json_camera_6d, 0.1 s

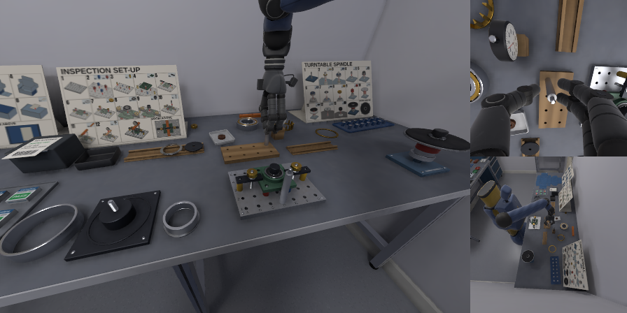R 120 -110 563, 1 87 49, 21 47 -85, 30, tips 0 -27 176, 15 26 178, -15 26 178. Base. Head -3 34. Camera 316, 0 -83 -56
{"arm": {"position": [0.120, -0.110, 0.563], "rotation": [0.977, -0.113, 0.182, 0.214, 0.474, -0.854], "gripper": 0.030, "thumb": [0.000, -0.027, 0.176], "index": [0.015, 0.026, 0.178], "middle": [-0.015, 0.026, 0.178]}, "base": [0.000, 0.000, 0.000], "head": [-0.053, 0.594]}

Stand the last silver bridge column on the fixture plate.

{"arm": {"position": [0.120, -0.106, 0.566], "rotation": [0.977, -0.111, 0.183, 0.214, 0.476, -0.853], "gripper": 0.030, "thumb": [0.000, -0.027, 0.176], "index": [0.015, 0.025, 0.178], "middle": [-0.015, 0.025, 0.178]}, "base": [0.000, 0.000, 0.000], "head": [-0.053, 0.594]}
